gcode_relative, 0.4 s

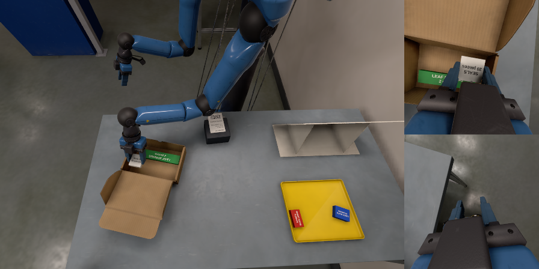R 505 -231 129, 41 0 -91, 0 -100 0, 40. L 600 224 110, 26 31 -91, 76 -65 0, 53. Base. Camera 497 605 894, -24 -39 -89, -87 49 2

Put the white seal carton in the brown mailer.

T2 G91 G1 X-0.7 Y0.0 Z-56.6 A0.3 B-0.3 C-0.5 S43.0
